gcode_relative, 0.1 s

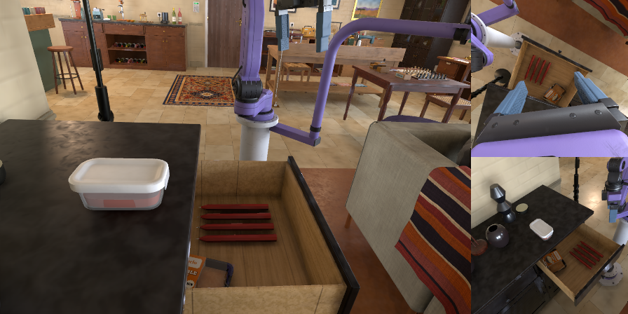R 250 277 523, -10 13 -99, 16 98 11, 94. Camera 843 595 594, -68 -56 -48, -66 75 6

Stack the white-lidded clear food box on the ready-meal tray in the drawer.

G91 G1 X8.4 Y-1.9 Z-4.7 A0.3 B0.4 C4.5 S94.0
